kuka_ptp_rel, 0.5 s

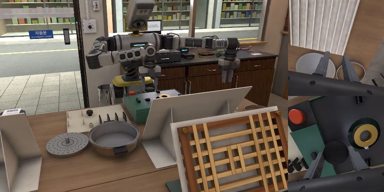R joints 84 21 -79 100 -95 100 -98, 413 -37 137, 0 0 -100, 7 100 0, 57. L joints 84 64 -75 82 86 -99 17, 474 415 154, 1 0 -100, 1 100 0, 30. Torso joints 379. Base. Camera 1559 -443 564, -89 29 -36, 31 95 -1

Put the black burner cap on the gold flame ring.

R: PTP_REL {A1 0.50, A2 -14.88, A3 -2.21, A4 -12.22, A5 -1.73, A6 -1.60, A7 2.51}
R: GRIP(52.0)
L: PTP_REL {A1 0.04, A2 -0.06, A3 0.00, A4 0.04, A5 -0.03, A6 -0.06, A7 0.10}
